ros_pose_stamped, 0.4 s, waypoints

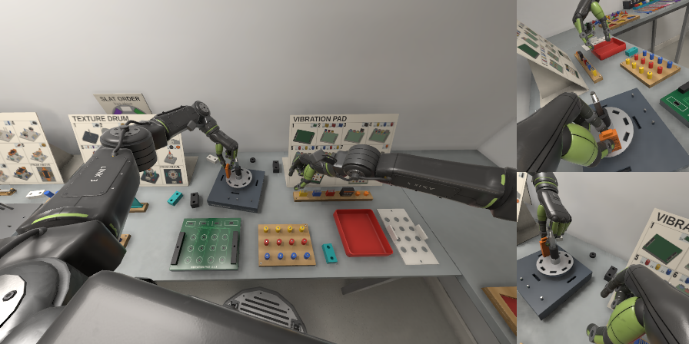R 480 -7 164, -18 38 -91, 91 42 0, 28, tips 15 17 124, 15 77 125, 6 43 74, -10 40 66, -21 39 59. L 527 254 115, -38 -7 -92, -11 99 -3, 0, tips 16 -36 124, 16 -55 125, 6 -45 63, -10 -43 56, -22 -42 51. Base. Camera 100 20 614, 64 16 -75, 25 -97 0
right_pose: {position: {x: 0.4797, y: -0.0070, z: 0.1639}, orientation: {x: -0.526, y: -0.823, z: -0.117, w: 0.181}}
right_gripper: {position: 0.0279}
right_thumb: {thumb_x: 0.0153, thumb_y: 0.0170, thumb_z: 0.1241}
right_index: {index_x: 0.0148, index_y: 0.0766, index_z: 0.1255}
right_middle: {middle_x: 0.0060, middle_y: 0.0433, middle_z: 0.0740}
right_ring: {ring_x: -0.0100, ring_y: 0.0400, ring_z: 0.0659}
right_little: {little_x: -0.0209, little_y: 0.0387, little_z: 0.0594}
left_pose: {position: {x: 0.5266, y: 0.2535, z: 0.1154}, orientation: {x: 0.051, y: -0.979, z: 0.025, w: 0.194}}
left_gripper: {position: 0.0000}
left_thumb: {thumb_x: 0.0158, thumb_y: -0.0357, thumb_z: 0.1240}
left_index: {index_x: 0.0162, index_y: -0.0551, index_z: 0.1253}
left_middle: {middle_x: 0.0064, middle_y: -0.0451, middle_z: 0.0627}
left_ring: {ring_x: -0.0104, ring_y: -0.0433, ring_z: 0.0556}
left_little: {little_x: -0.0218, little_y: -0.0419, little_z: 0.0511}
base: {forward: 0.0000, left: 0.0000, turn_left: 0.000}

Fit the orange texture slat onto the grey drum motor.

right_pose: {position: {x: 0.4795, y: -0.0063, z: 0.1640}, orientation: {x: -0.526, y: -0.823, z: -0.117, w: 0.180}}
right_thumb: {thumb_x: 0.0152, thumb_y: 0.0171, thumb_z: 0.1241}
right_index: {index_x: 0.0150, index_y: 0.0763, index_z: 0.1247}
right_middle: {middle_x: 0.0059, middle_y: 0.0434, middle_z: 0.0738}
right_ring: {ring_x: -0.0101, ring_y: 0.0400, ring_z: 0.0661}
right_little: {little_x: -0.0207, little_y: 0.0388, little_z: 0.0594}
left_pose: {position: {x: 0.5261, y: 0.2547, z: 0.1176}, orientation: {x: 0.051, y: -0.979, z: 0.025, w: 0.195}}
left_gripper: {position: 0.0006}
left_thumb: {thumb_x: 0.0205, thumb_y: -0.0649, thumb_z: 0.1109}
left_index: {index_x: 0.0223, index_y: -0.0271, index_z: 0.1104}
left_middle: {middle_x: 0.0063, middle_y: -0.0445, middle_z: 0.0628}
left_ring: {ring_x: -0.0102, ring_y: -0.0428, ring_z: 0.0558}
left_little: {little_x: -0.0214, little_y: -0.0418, little_z: 0.0512}
base: {forward: -0.0005, left: -0.0001, turn_left: 0.000}
